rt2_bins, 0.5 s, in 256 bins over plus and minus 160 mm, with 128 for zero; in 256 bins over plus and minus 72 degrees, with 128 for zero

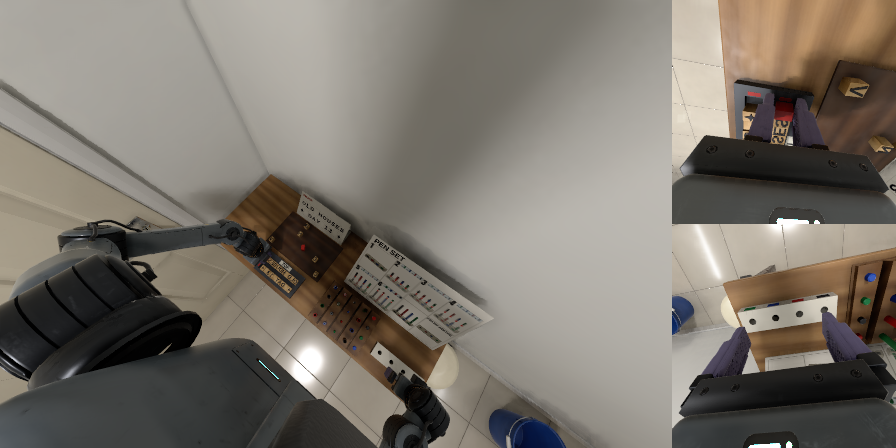R 160 -260 139, 0 0 -100, 0 100 0, 94. L 193 400 32, 0 0 -100, 100 -1 0, 27. Base. Head 37 69. Camera 205 34 969, 29 22 -93, 60 -80 0

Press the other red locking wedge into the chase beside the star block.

0 128 128 128 128 128 128 0 137 121 148 128 128 133 163 128 128 128 128 128
